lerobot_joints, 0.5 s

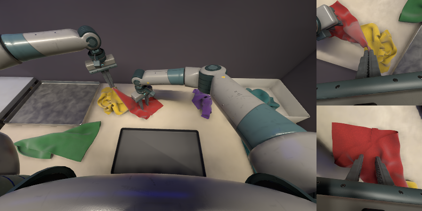R joints 74 0 -99 77 -104 78 35, 574 114 15, 1 0 -100, -70 71 -1, 35. L joints 94 50 -99 105 91 -84 -95, 592 291 198, 0 0 -100, -49 87 0, 2. Torso joints 763. Base. Camera 128 5 676, 56 2 -83, 3 -100 0
{"right_j1.pos": 74.0, "right_j2.pos": -0.4, "right_j3.pos": -99.3, "right_j4.pos": 76.9, "right_j5.pos": -104.4, "right_j6.pos": 77.7, "right_j7.pos": 35.5, "right_grip.pos": 28, "left_j1.pos": 94.1, "left_j2.pos": 49.8, "left_j3.pos": -98.7, "left_j4.pos": 105.4, "left_j5.pos": 91.0, "left_j6.pos": -84.0, "left_j7.pos": -95.2, "left_grip.pos": 2, "t1.pos": 762.8, "forward.pos": 0.0, "left.pos": 0.0, "turn_left.pos": 0.0}

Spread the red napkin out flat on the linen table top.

{"right_j1.pos": 73.9, "right_j2.pos": -1.1, "right_j3.pos": -99.4, "right_j4.pos": 76.7, "right_j5.pos": -104.4, "right_j6.pos": 78.1, "right_j7.pos": 36.1, "right_grip.pos": 14, "left_j1.pos": 94.0, "left_j2.pos": 49.8, "left_j3.pos": -98.7, "left_j4.pos": 105.4, "left_j5.pos": 91.0, "left_j6.pos": -84.0, "left_j7.pos": -95.2, "left_grip.pos": 1, "t1.pos": 762.7, "forward.pos": -0.1, "left.pos": 0.0, "turn_left.pos": 0.0}
